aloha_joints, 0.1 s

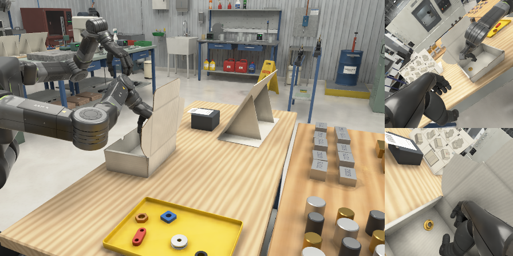R joints 80 25 -76 99 42 -96 83, 541 -81 90, 0 0 -100, 96 -28 0, 25, tips 16 19 107, 16 75 107, 6 43 74, -10 40 66, -21 39 59. L joints 80 45 -37 109 84 -99 15, 451 187 282, 0 0 -100, -75 66 0, 50, tips 14 -14 124, 21 -79 125, 4 -79 125, -12 -80 121, -27 -82 109. Torso joints 284. Base. Camera 347 -1157 538, 29 89 -36, 95 -31 1
[1.397, 0.785, -0.646, 1.901, 1.459, -1.724, 0.255, 0.52, 0.014, -0.014, 0.124, 0.021, -0.079, 0.125, 0.004, -0.079, 0.125, -0.012, -0.080, 0.121, -0.027, -0.082, 0.109, 1.392, 0.439, -1.334, 1.732, 0.733, -1.684, 1.445, 0.26, 0.016, 0.019, 0.107, 0.016, 0.075, 0.107, 0.006, 0.043, 0.074, -0.010, 0.040, 0.066, -0.021, 0.039, 0.059, 0.284, 0.000, 0.000, 0.000]

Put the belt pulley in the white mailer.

[1.397, 0.785, -0.647, 1.901, 1.458, -1.724, 0.255, 0.52, 0.015, -0.014, 0.124, 0.021, -0.079, 0.125, 0.004, -0.079, 0.125, -0.012, -0.080, 0.121, -0.027, -0.082, 0.109, 1.387, 0.608, -1.285, 1.934, 0.795, -1.710, 1.402, 0.26, 0.016, 0.019, 0.107, 0.016, 0.075, 0.107, 0.006, 0.044, 0.073, -0.010, 0.040, 0.065, -0.021, 0.040, 0.060, 0.284, 0.000, 0.000, 0.000]
